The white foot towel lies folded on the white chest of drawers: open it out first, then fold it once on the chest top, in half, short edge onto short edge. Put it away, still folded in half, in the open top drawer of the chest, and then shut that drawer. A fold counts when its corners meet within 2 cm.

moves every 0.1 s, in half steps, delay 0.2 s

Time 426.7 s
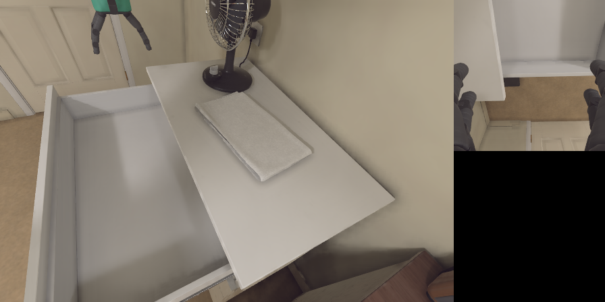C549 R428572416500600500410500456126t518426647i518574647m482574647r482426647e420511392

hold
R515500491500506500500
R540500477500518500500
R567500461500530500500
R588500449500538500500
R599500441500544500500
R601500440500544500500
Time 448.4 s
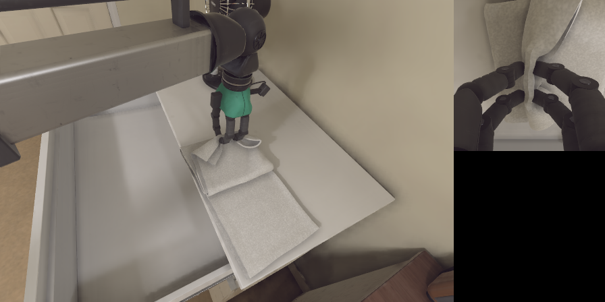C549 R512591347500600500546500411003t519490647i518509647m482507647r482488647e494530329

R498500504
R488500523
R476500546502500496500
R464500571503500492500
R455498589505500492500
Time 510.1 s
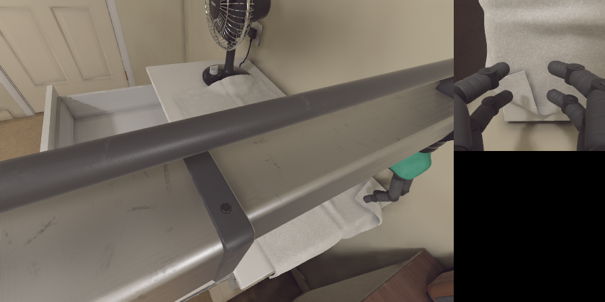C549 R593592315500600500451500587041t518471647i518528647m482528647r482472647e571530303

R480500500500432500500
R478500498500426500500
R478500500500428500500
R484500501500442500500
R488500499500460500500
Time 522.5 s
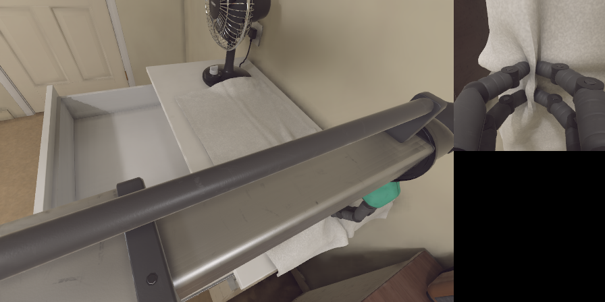C549 R576599305500600500452500588003t518494647i518513647m482510647r482491647e554537294

R457500583
R453500591
R453500591502500500500
R453500591508500503500
R453498589513500507500
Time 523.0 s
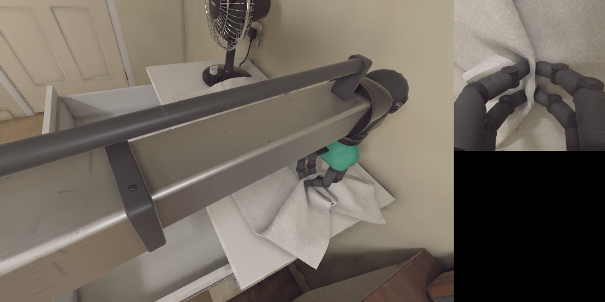C549 R564599328500600500452500588003t518494647i518513647m482510647r482491647e543537314

R455496585521500510500
R458492581527500512500
R467490560525500512500
R481492539519500510500
R490494519
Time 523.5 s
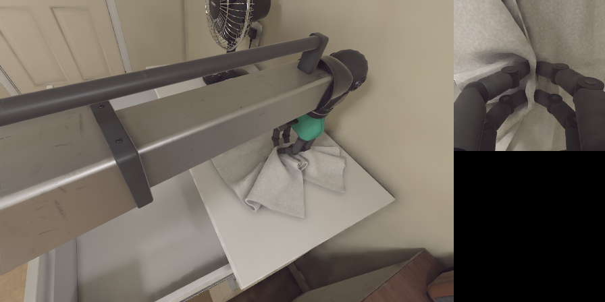C549 R552597350491598519453479586003t518494647i518513647m482510647r482491647e537537324

hold
hold
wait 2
R500492500e500492498
R500476500e500478498
R500460500e500464498
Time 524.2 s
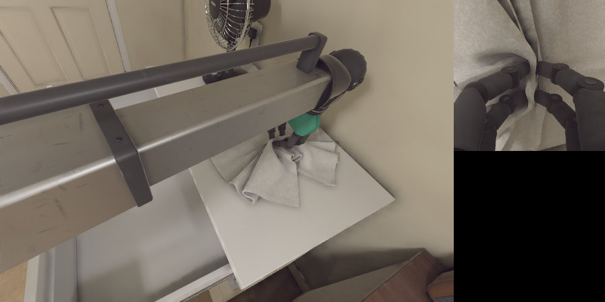C549 R551597353489597523454474585003t518494647i518513647m482510647r482492647e537537324

R500450500e502456496
R500446500e502456494
R500450500500500500500e500458496
R500458500e498458502
R500474500e498474502
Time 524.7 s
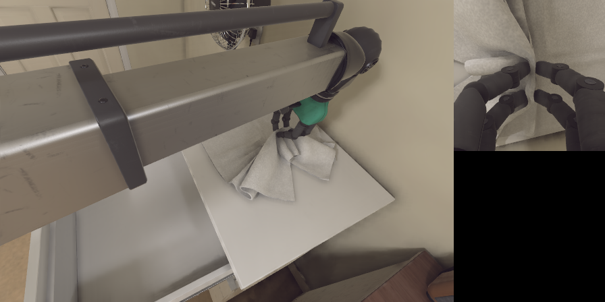C549 R551585353488596524454473585003t518494647i518513647m482510647r482492647e538525323

hold
hold
hold
hold
hold
